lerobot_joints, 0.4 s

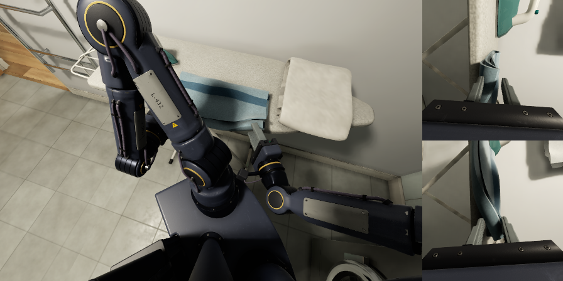R joints -27 55 34 134 -8 -58 -123, 246 236 921, 26 95 -15, 12 12 99, 34. L joints 121 20 -37 145 73 112 -91, 43 441 922, 72 68 -17, 12 12 99, 35. Torso joints 408. Camera -1 57 1404, 20 39 -90, 89 -46 0
{"right_j1.pos": -27.5, "right_j2.pos": 55.2, "right_j3.pos": 33.8, "right_j4.pos": 133.5, "right_j5.pos": -7.5, "right_j6.pos": -58.1, "right_j7.pos": -122.6, "right_grip.pos": 31, "left_j1.pos": 121.4, "left_j2.pos": 20.1, "left_j3.pos": -37.0, "left_j4.pos": 144.9, "left_j5.pos": 72.6, "left_j6.pos": 111.8, "left_j7.pos": -90.5, "left_grip.pos": 31, "t1.pos": 407.9}

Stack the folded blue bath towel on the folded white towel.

{"right_j1.pos": -27.5, "right_j2.pos": 55.0, "right_j3.pos": 33.8, "right_j4.pos": 133.5, "right_j5.pos": -7.3, "right_j6.pos": -57.9, "right_j7.pos": -122.6, "right_grip.pos": 27, "left_j1.pos": 121.4, "left_j2.pos": 20.3, "left_j3.pos": -36.8, "left_j4.pos": 144.8, "left_j5.pos": 72.8, "left_j6.pos": 111.9, "left_j7.pos": -90.7, "left_grip.pos": 27, "t1.pos": 407.9}
